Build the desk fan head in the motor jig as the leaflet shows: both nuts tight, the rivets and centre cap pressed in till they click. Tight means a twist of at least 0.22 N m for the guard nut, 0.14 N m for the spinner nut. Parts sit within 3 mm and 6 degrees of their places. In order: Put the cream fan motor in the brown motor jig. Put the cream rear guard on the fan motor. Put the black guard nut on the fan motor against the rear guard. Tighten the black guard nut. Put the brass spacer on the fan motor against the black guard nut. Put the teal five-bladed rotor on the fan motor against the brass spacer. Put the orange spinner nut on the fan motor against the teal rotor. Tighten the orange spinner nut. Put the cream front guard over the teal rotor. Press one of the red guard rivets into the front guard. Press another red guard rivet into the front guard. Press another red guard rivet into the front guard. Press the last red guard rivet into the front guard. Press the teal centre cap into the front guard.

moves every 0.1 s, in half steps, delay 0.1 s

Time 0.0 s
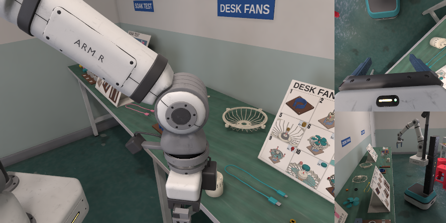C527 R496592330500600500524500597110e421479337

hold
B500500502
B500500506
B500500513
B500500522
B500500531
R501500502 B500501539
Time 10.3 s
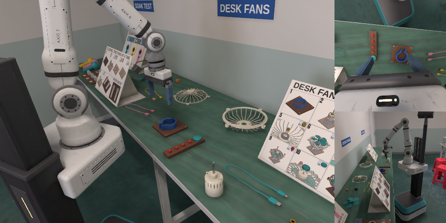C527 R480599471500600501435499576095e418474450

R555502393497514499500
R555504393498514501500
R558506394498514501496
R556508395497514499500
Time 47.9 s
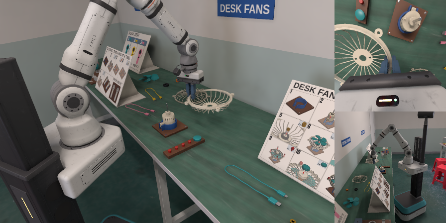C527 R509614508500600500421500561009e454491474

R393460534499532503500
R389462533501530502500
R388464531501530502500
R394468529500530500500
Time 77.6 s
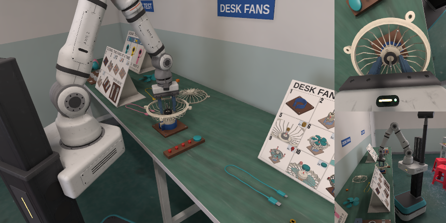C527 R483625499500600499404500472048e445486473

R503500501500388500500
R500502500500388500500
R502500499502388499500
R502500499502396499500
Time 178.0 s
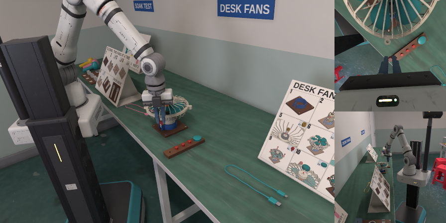C527 R477615464500600500600500499011e419492494

R473456567501430502500
R471466574501430502500
R466476578500428500500
R462484579500430500500
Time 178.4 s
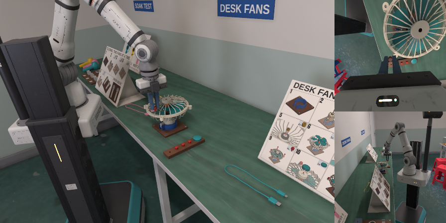C527 R471607478500600500588500547011e410485503

R463488581500430500500
R466490582503430501500
R467496582503432501500
R468504577501436502500
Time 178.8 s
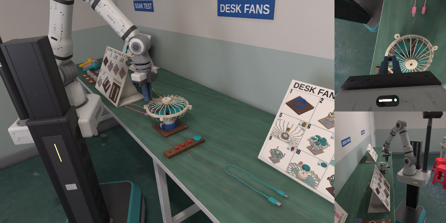C527 R464604494500600500556500583011e402480512

R473512563500448500500
R482520545500462500500
R492530524503478501500
R500536511
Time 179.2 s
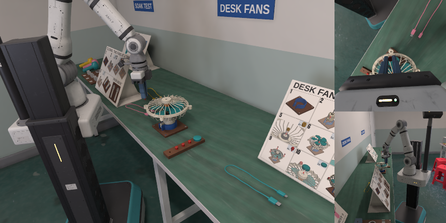C527 R459607505500600500525500597011e398478516

R503526501500498500500
hold
hold
hold
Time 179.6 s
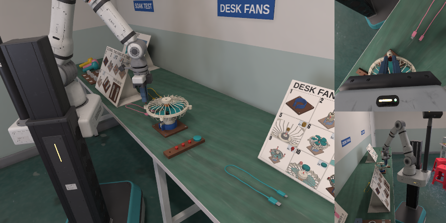C527 R459611506499600500523500597011e403480516

hold
R500502500
R497502499
R497506499
R498508501
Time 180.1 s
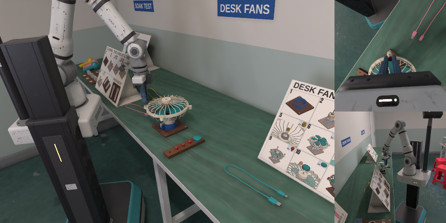C527 R459612506499600500523500597011e403480516

R500510500
R500508500
R500506500
R500506500
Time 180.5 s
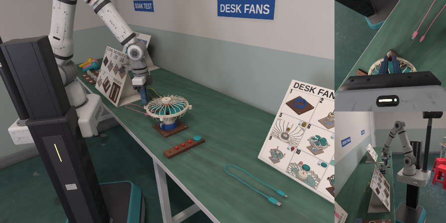C527 R459613506499600500523500597011e404480516

R499506498
R499506498
R499506498
R500508500
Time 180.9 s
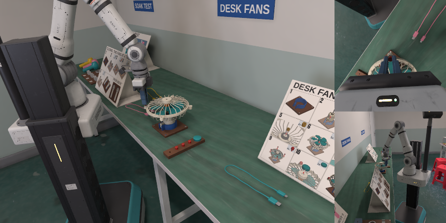C527 R459615505499600500523500597011e405481515

R498510501
R498512501
R496512501
R496512501
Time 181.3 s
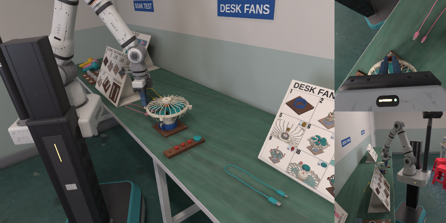C527 R458616505499600500523500597011e406481515

R498514501
R500516500
R504518499
R506518498
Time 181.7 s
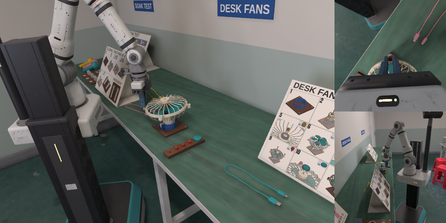C527 R456618506499600500523500597011e407481515

R504500499500500500500
hold
hold
hold
